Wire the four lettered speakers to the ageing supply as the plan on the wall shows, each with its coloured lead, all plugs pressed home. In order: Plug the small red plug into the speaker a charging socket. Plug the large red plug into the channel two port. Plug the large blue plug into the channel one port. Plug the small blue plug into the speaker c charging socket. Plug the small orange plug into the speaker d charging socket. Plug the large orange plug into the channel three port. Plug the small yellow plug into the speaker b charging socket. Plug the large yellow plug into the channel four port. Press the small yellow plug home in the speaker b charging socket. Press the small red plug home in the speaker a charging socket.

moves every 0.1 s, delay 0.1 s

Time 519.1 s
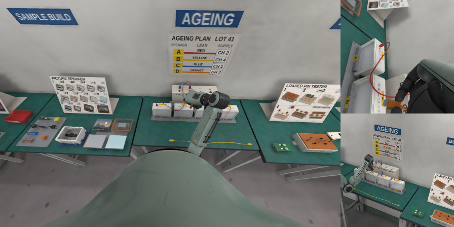C555 R535644374518588543416491554003t522539628i524569631m508554578r487551569e520655284

R525483543522483491500m500500498
R525489545522483493500
R523495545520485494500
R521501542517488496500
R520506540514490498500
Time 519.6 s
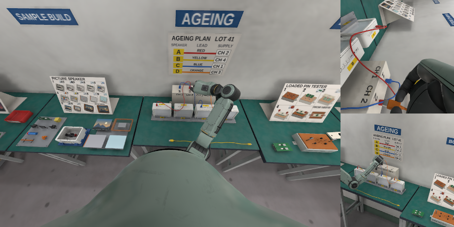C555 R547637398512565575403491523003t523539628i524569631m508554576r487552568e530647294

R517511536512491499500
R514514533510493499500
R510516527508495499500
R507517521505497499500
R504516513503499500500
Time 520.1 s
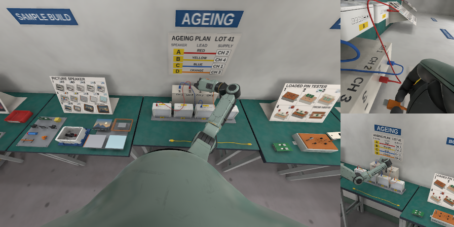C555 R556642419500546589401491504003t523539628i524569631m508554576r487552568e538638302

R501513507
R499509502500500500500i501496498r500500499
R499503500t500503499i501497499
Ri500498499m500500502r500499501
Rt500502499m500500503r500499503
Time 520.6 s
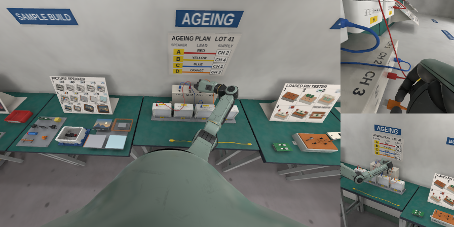C555 R557647422499545589401491503003t523539628i525569631m508554576r487552567e539636304

Rm500499504r500499504
R500503500500500499500
R500505501
R500506501501500499500
R501506501502500498500
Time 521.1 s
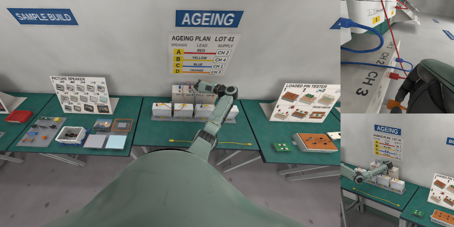C555 R557648423499545589400491503003t523538628i524569631m508553580r487550571e539636304

hold
R500501500
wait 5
R500501500
R500501501
R500501501
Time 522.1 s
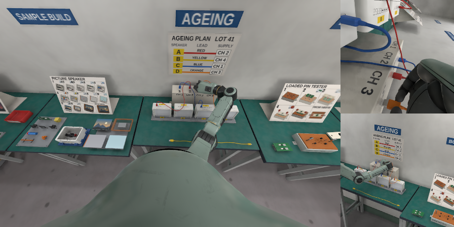C555 R557650423500543590400493503003t523538628i524569631m508553580r487550571e539636304

R500502500
hold
R500500500
hold
hold
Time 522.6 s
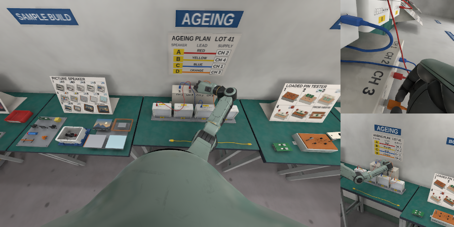C555 R557650423500543590400493503003t523539628i524569631m508553580r487550571e539636304

hold
hold
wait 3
R500501500500497500500
R500502500500494500500
R500501500500499500500
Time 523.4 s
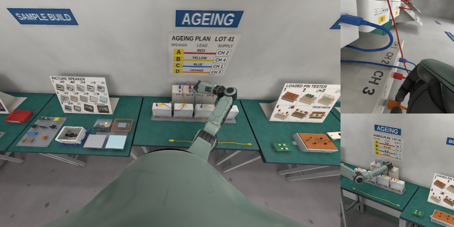C555 R557650423498543590400493501003t523539628i524569631m508553580r487550571e539635305

R499501500500505500500m500500501r500499501
R498501500500507500500
R498501500500507500500t500503499i501496498
R499501500500502500500t500504499m500501499r500501498
R500501500500496500500i501495498m500501497
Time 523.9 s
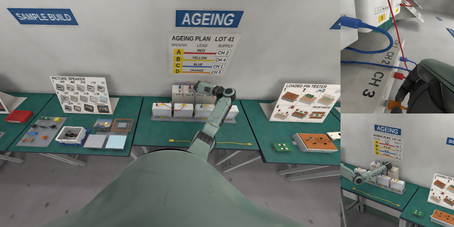C555 R557650423504543590401493508003t522539628i524569631m508553581r487549572e537638303

R501501501500496500500i500496498r500501497
Rt501502500i500497499r500500499
R500500500500499500500t501502499m500500501
Rt502503499i501496498m500500501r500500501
Rt501503499i500497498
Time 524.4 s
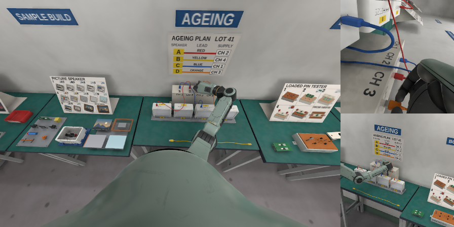C555 R557651423500543590400493503003t522539628i524569631m508554578r487550569e539636304

Rt501502499
Rm500500501r500500501
Rt501503499i501497498m500499502
Rt501506498i501495497m500499500
Ri501494497m500500498r500500498
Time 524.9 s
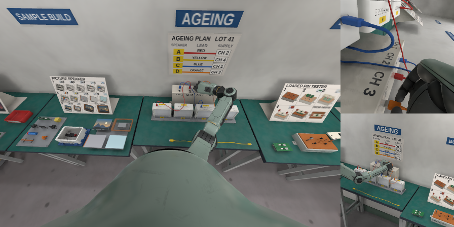C555 R557651423500543590400493503003t522539628i524569631m508553580r487551571e539636304

R500501501500497500500t501507498m500501497r500501497
R500502501500495500500i501493497m500501497
R501502500500496500500
hold
R500502501500502500500t502508497i502491496
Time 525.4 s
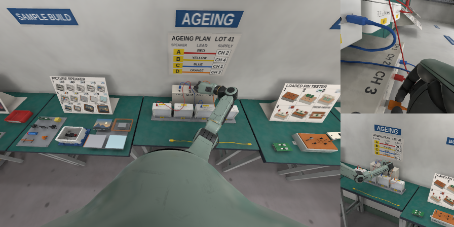C555 R557651423495543590400493498003t522539628i524569631m508554577r487552568e540634306

R499503501500506500500t502510496i502490495
R499503500500509500500t502511495i502488494r500500499
R499502500500509500500t502512495i502487493
R499502501500503501500t503514494i503486492
R500502501500496500500m500500499
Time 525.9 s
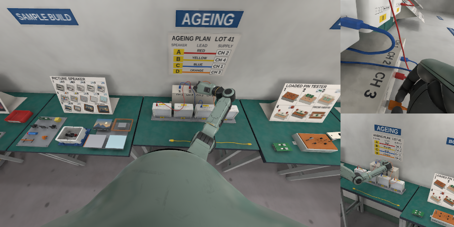C555 R557651423503543590400493507002t522540628i524569631m508554576r487552568e537639303

R501502501500495500500
hold
R500503500500499500500
hold
hold
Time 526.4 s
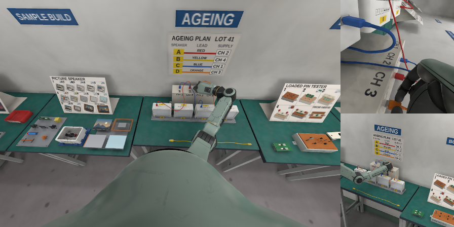C555 R557651423500543590400493504002t522540628i525569631m508554575r487551567e539637304

R500505501t503516492i502484490
R500506501t504518491i503482489
R500508501t504519491i501480488
R500509501t504519491i498481488
R500509502
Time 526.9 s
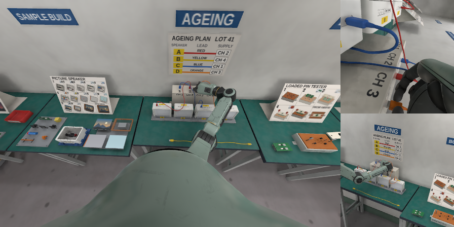C555 R557652423500543590400493503002t520541628i526569632m508554575r487551567e539637304

R500509501
R500508501
hold
hold
hold
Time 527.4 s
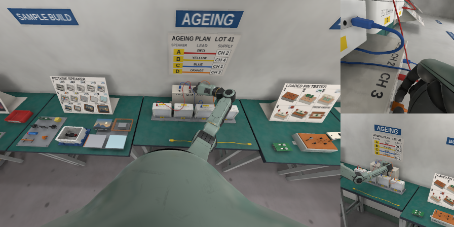C555 R557653424500543590400493503001t519541628i525569632m508554575r487551567e539637304

R500502501t503510495i501489494
R500499501t499500500i500499500
Rt500499500i500501500
R500498502
R500495502500500500500t500498500i500502500
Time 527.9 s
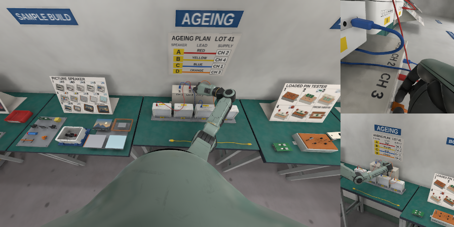C555 R557653423500544590400493503002t519540628i525569632m508554575r487551567e538637304

R500493502i500502500
R500492501499500501500t500494501i500506500m500500501r500500501
R500491501t502495500i499506499m500499506r500498506
R500492501t503497500i499504499m500498509r500497508
R500493501499500500500t503501500i499501499m500498509r500497508
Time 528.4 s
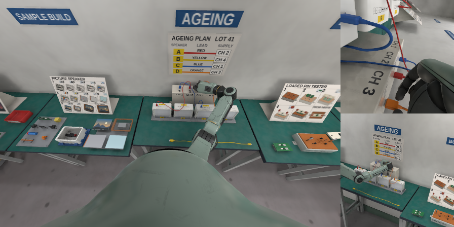C555 R557650424500544590400492503010t519535629i525575632m508553577r487551569e539635305

Rt502503500m500500507r500499506
R500498500m500501505r500500504
Rr500500503
hold
Ri500498500m500500501r500500501
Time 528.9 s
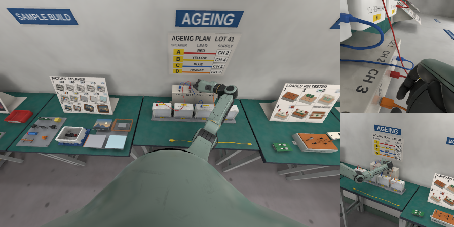C555 R557648424500545589400492503008t522537629i524576631m508552589r487548579e539635305

Rt500503500i500495500
hold
Rt500503500i501495500
Rt500502500i501495500
Rt500502500i501495500
Rt500503500i501495500
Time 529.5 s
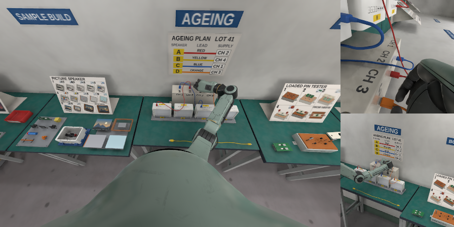C555 R557648424500545589400492503001t522540629i524570631m508552589r487548580e539635305

Rt500504500i500495500
Rt500501499i500498499
Rt501506497i501493496m500500497r500501497
Rt501509496i502492495m500499496r500500496
hold
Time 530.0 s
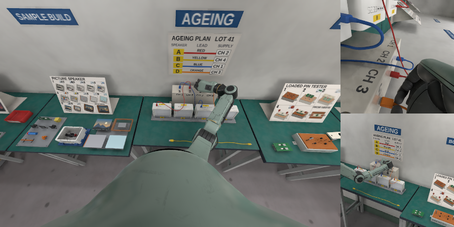C555 R557648424500545589400492503000t522542629i525565631m508552589r487548579e539635305

Rm500500496r500500497
Rm500500496r500500497
R500503500m500500496r500500497
R500504500m500500496r500501497
R500506501t501510495i501490495m500500496r500501497
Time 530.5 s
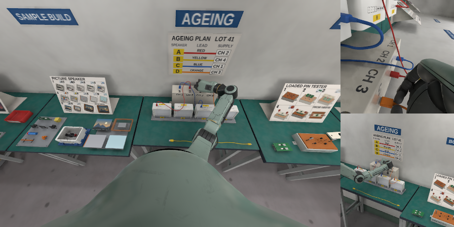C555 R557648424500545589400492503000t523542629i526565631m508552583r487549574e539635305

R500508501t501512494i501489494m500500496r500501497
R500510501t501513493i502487493m500501497r500501497
R500511500t502515492i503486491
Rt502517491i503484490m500502499r500501498
R500510501m500501499r500502498
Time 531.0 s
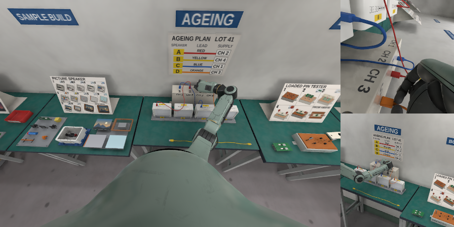C554 R557649424499544590400492503000t522545628i526563630m508553577r487550569e539635306

hold
Ri502485491
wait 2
R500505501t503512494i502488493m500500501r500499501
R501501501t502502498i500500497m500499506r500498505
R501500502t501490502i498514500m500499510r500498507
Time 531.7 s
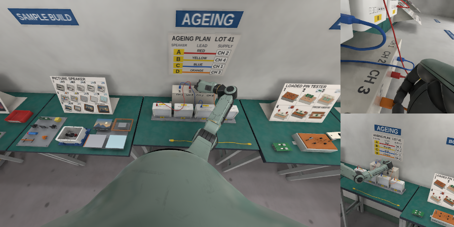C554 R557649424500545589400492503000t521546628i526563630m508554576r487552567e539635306

Rt501487500i498517500m500499507r500496509
R499498500t500486501i497519502r500498508
Rt500489501i499509501m499500505
R500499500t500496501i500503501
Ri500499500
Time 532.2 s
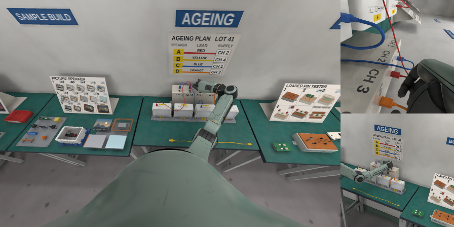C555 R557648424500545589400492503015t522533628i523582630m508552585r487548578e539635305

R500498496m500500501
R500497492
R500496487500501501500
R500494483499503501500
R503491478497508501500
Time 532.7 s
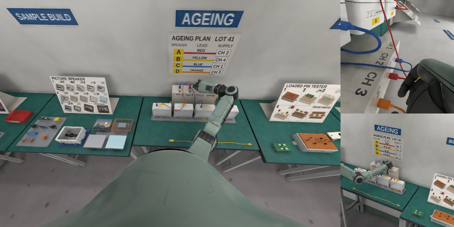C555 R557647421500545589400492504018t522530629i523582631m508552589r487548579e539637303

R506488475495513501500
R509486473493517502500
R511486472491520503500
R513486471490524504500
R515486470489528505500
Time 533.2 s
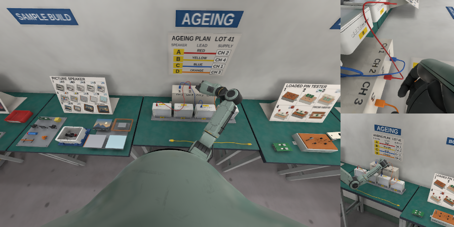C555 R562641406521555580406491532018t522530629i523582630m508552589r487548579e533647293

R516489470489530507500
R516493472489529508500
R517498475490529509500
R518502477491530511500
R517506477492530512500
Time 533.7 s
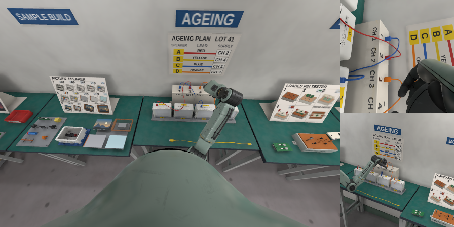C555 R572637388548574548438490578018t522530629i523582630m508552589r487548579e528651288

R517508476493529512500
R516510476495529513500
R516511477496529513500
R517511477497529514500
R517510476499529514500
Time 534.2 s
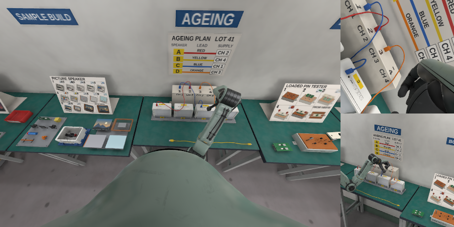C555 R580642373543589512492490599018t522530629i523582630m508552589r487548579e527652287

R517510475501529513500
R517512475502529513500
R517512475503529512500
R518513475504529511500
R518514476505529510500
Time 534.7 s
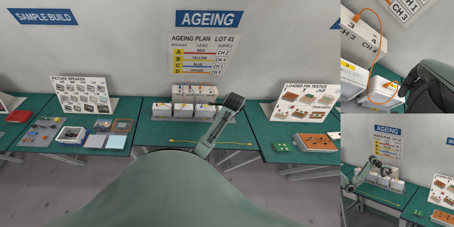C555 R588647360522597498543492590018t522530629i523582630m508552589r487548579e528653284

R518514476506530508500
R518515476506531506500
R517517477506531505500
R517517478507531504500
R516516478507531502500
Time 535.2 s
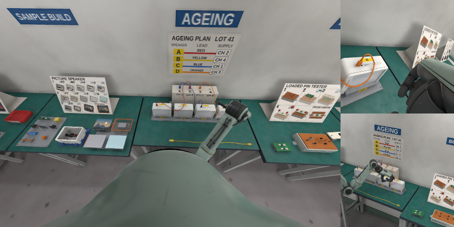C555 R598656346504600503589495545018t522530629i523582630m508552589r487548579e526656278

R516517477507531501500
R516517478507531501500
R517518478507531500500
R517518478508530499500
R516518478508531498500
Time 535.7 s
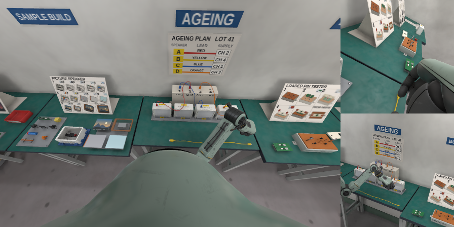C555 R606664335505599515600496491018t522530629i523582630m508552589r487548579e523658273

R515518479507531497500
R516519483505531497500
R516519487504531497500
R516518493503532497500
R517518498502532497500
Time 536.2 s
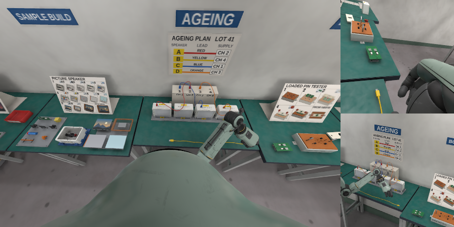C555 R617675324523595521573497432018t522530629i523582630m508552589r487548579e524658274

R516517501501530498500
R514516503501527499500
R513514503501525499500
R512513502500523499500
R512512502500521499500
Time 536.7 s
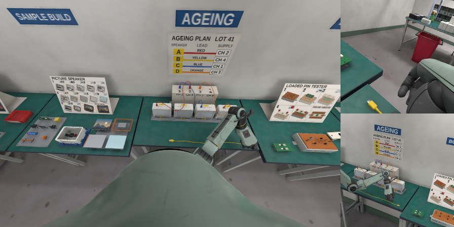C555 R626685323535594507525498403018t522530629i523582630m508552589r487548579e536648287

R511511502501519499500
R510509502501518499500
R507506501500513499500
R503502500500505500500
hold
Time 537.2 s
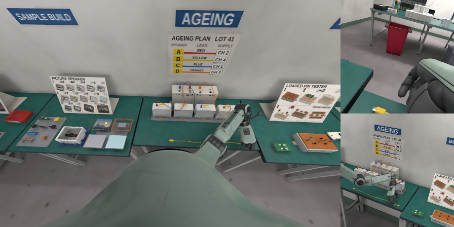C555 R632690324538592494490498400018t522530629i523582630m508552589r487548579e549635297

hold
hold
R505506500500502500500t500503500i500496500
R511511501500503500500t500505500i501495500
R513514501500503500500
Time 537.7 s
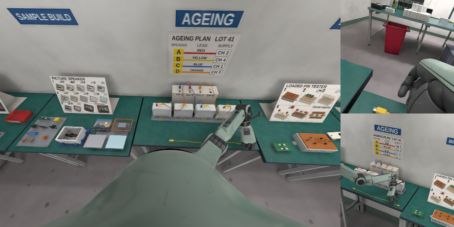C555 R633691324537593494489498401017t522531629i523581630m508552589r487548579e551633298

R510515501500502500500
R505514501t500501499i500497499
R502511500t500498500i500499500
R501508500t500501500
R501505500t500502499i500497499m500500499r500500499
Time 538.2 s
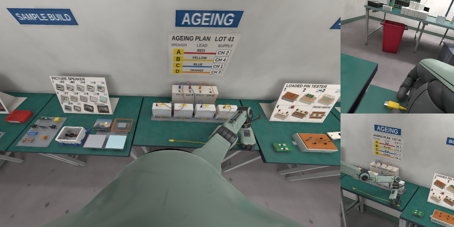C555 R638699324537593492485497401010t522535629i524576630m508552589r487548579e558622303

Rt500500501i500501500m500500501r500500501
R500504499m500500501
Rr500500501
Rt500498503
Rt500499502i500499500
Rt500503502i500496501
Rt500503501
